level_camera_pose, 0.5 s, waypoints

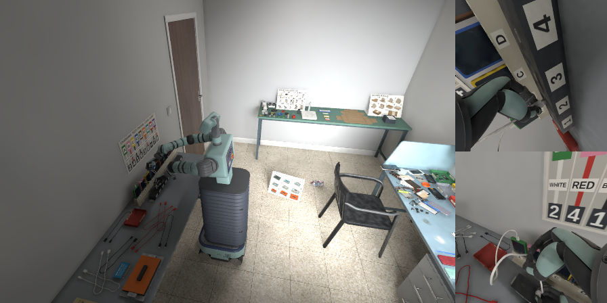R -629 1123 1410, 6 69 -72, -99 11 2, 0, tips 14 34 90, 16 45 91, 5 38 54. L -623 1307 1435, -25 40 -88, 96 -5 -29, 2, tips 13 -31 104, 18 -45 105, 7 -45 105. Base. Camera 2147, -1 55 83, 100 1 0
R343781602506569428401511502000t500500500i500500500m500500500 L344827609475540412596495471002t500500500i500500500m500500500 B500500500

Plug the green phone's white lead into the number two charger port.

R343781603506570428401511502000t501504498i501497498 L345828609474540412596498471000t504469484i499518490m497513493
